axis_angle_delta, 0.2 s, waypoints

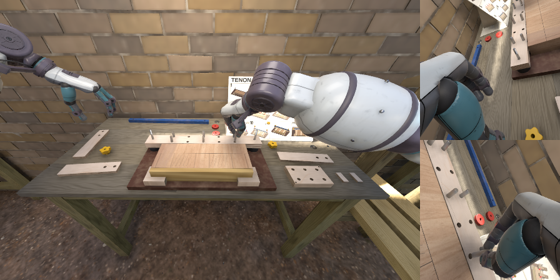R 734 -18 120, 29 -21 -93, 73 68 7, 0, tips 24 45 153, 26 69 155, 9 56 79. L 690 529 175, 1 0 -100, -57 82 0, 68, tips 21 -14 153, 29 -102 155, 6 -102 155. Camera 264 13 422, 79 12 -60, 15 -99 0

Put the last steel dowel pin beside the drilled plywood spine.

right position: -0.1 0.0 -0.3; thumb: 0.4 1.7 -0.6; index: 0.2 -1.5 -0.6; middle: 0.0 0.0 0.0
left position: 0.0 0.0 0.0; gripper: 6.8; thumb: 0.0 0.1 0.0; middle: 0.0 0.0 0.0
